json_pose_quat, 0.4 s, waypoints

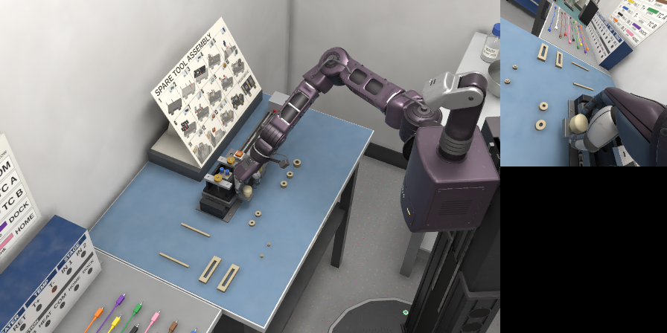R 506 -264 936, -1 0 -100, 90 43 -1, 25, tips 12 13 104, 13 65 105, 5 36 63, -8 34 55, -18 33 50. Base. Camera 531 916 2391, -2 -66 -75, -100 5 -2
{"arm": {"position": [0.506, -0.264, 0.936], "rotation": [0.003, -0.534, -0.845, 0.004], "gripper": 0.025, "thumb": [0.012, 0.013, 0.104], "index": [0.013, 0.065, 0.105], "middle": [0.005, 0.036, 0.063], "ring": [-0.008, 0.034, 0.055], "little": [-0.018, 0.033, 0.050]}, "base": [0.000, 0.000, 0.000]}

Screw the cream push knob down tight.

{"arm": {"position": [0.507, -0.265, 0.935], "rotation": [-0.001, -0.316, -0.949, 0.003], "ring": [-0.008, 0.033, 0.055], "little": [-0.018, 0.033, 0.049]}}
